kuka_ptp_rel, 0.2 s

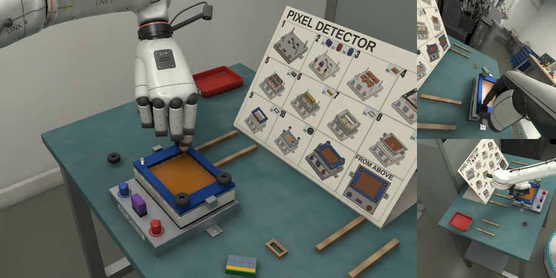R joints -11 23 79 -74 132 87, 577 -11 95, 0 0 -100, -57 -82 0, 10, tips 21 43 177, 22 88 178, 9 62 105, -14 57 93, -30 55 85. Torso joints 355. Base. Camera 68 -517 611, 61 52 -59, 64 -77 -2

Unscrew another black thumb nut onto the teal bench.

PTP_REL {A1 -0.12, A2 -0.25, A3 0.35, A4 0.02, A5 -0.64, A6 -0.35}
GRIP(0.0)
SET_thumb({thumb_x 0.2, thumb_y 6.8, thumb_z -1.1})
SET_index({index_x 1.1, index_y -5.5, index_z -1.2})
SET_middle({middle_x 0.2, middle_y -0.1, middle_z -4.9})
SET_ring({ring_x 0.0, ring_y -0.2, ring_z -3.6})
SET_little({little_x 1.0, little_y 0.0, little_z -3.0})
